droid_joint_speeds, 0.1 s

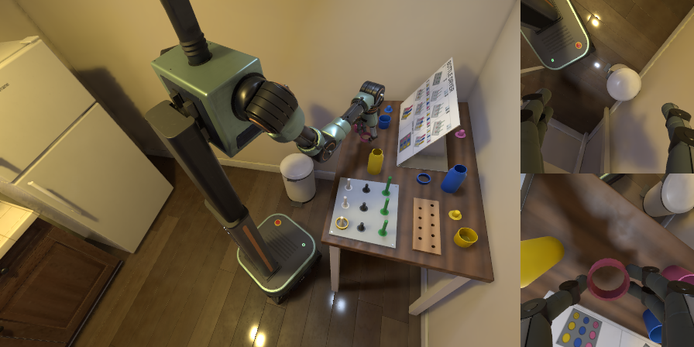R joints 24 -2 74 -2 -97 -63, 550 -225 109, 1 0 -100, 44 90 0, 42, tips 0 -30 145, 12 29 147, -12 29 146. L joints -12 6 119 7 -107 -117, 346 258 122, 0 0 -100, 50 87 -1, 126, tips 0 75 145, 12 -74 147, -12 -74 147. Torso joints 911. Base. Camera -219 -645 994, 28 57 -77, 72 -66 -23

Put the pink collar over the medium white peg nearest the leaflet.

[-0.47, 0.02, 0.67, 0.02, -0.26, 0.21, 0.79, 0.000, 0.000, 0.000, 0.000, 0.000, 0.000, 0.000, 0.000, 0.000, 0.00, 0.00, 0.00, 0.00, 0.00, 0.00, 0.00, 0.000, 0.000, 0.000, 0.000, 0.000, 0.000, 0.000, 0.000, 0.000, 0.000, 0.000, 0.000, 0.00]
